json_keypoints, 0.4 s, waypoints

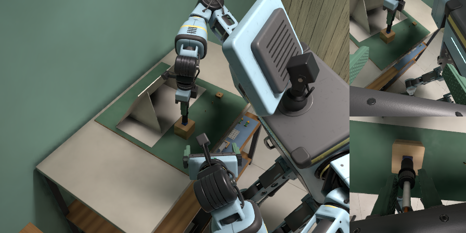R 331 -315 149, 0 1 -100, -60 -80 0, 31. L 411 58 383, -36 -80 -48, -93 36 10, 110. Base. Camera 691 540 1103, -24 -64 -73, -94 35 0
{"right": {"points": [330.7, -316.1, 268.7, 346.0, -295.1, 148.9, 315.5, -335.6, 148.6]}, "left": {"points": [454.3, 153.6, 440.7, 350.4, 81.2, 390.0, 470.8, 34.0, 377.0]}, "base": [0.0, 0.0, 0.000]}

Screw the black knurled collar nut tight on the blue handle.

{"right": {"points": [330.9, -315.8, 268.8, 329.0, -289.7, 148.9, 332.2, -340.4, 148.6]}, "left": {"points": [454.3, 153.6, 440.7, 350.4, 81.2, 389.9, 470.8, 34.1, 377.0]}, "base": [0.0, 0.2, 0.000]}
